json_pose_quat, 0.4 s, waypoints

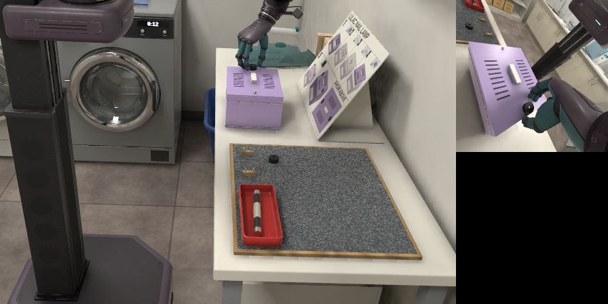R 496 255 125, 0 0 -100, -80 -60 0, 41, tips 15 18 125, 24 73 125, 6 74 125, -10 40 62, -21 40 57. Base. Camera 369 -1260 685, 4 86 -50, 100 -1 5
{"arm": {"position": [0.496, 0.255, 0.125], "rotation": [0.001, 0.895, -0.445, -0.001], "gripper": 0.041, "thumb": [0.015, 0.018, 0.125], "index": [0.024, 0.073, 0.125], "middle": [0.006, 0.074, 0.125], "ring": [-0.010, 0.040, 0.062], "little": [-0.021, 0.040, 0.057]}, "base": [0.000, 0.000, 0.000]}

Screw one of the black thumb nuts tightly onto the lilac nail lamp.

{"arm": {"rotation": [-0.002, 0.920, -0.392, 0.001], "gripper": 0.040, "thumb": [0.015, 0.020, 0.124], "index": [0.024, 0.074, 0.125], "middle": [0.007, 0.074, 0.125], "ring": [-0.010, 0.040, 0.065]}}
